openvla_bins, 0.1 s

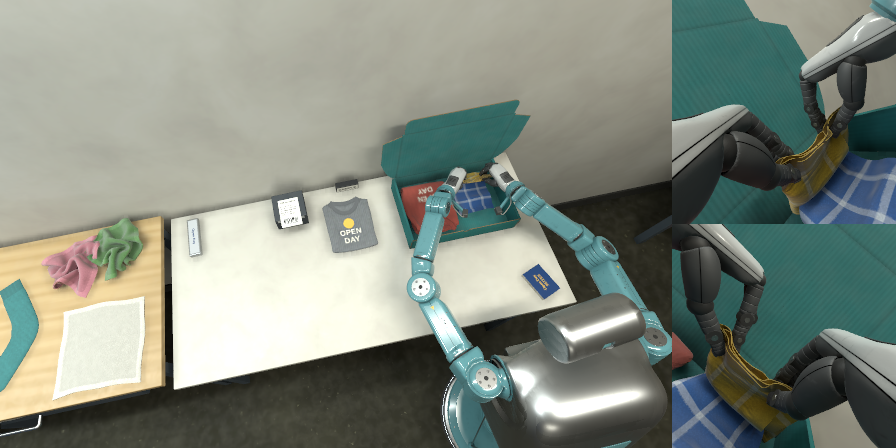R 548 -181 1435, -19 -11 98, -32 -93 -17, 0, tips 15 37 124, 20 52 125, 4 51 125. L 466 -165 1433, 45 -6 89, -25 95 19, 0, tips 15 -38 125, 22 -51 126, 4 -51 125. Base. Camera 1344, -5 -42 -90

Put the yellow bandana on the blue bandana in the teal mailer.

129 133 130 124 129 128 0 128 128 128 128 128 128 128 128 128 129 133 129 125 127 129 0 128 128 128 128 129 128 128 128 128 128 128 128
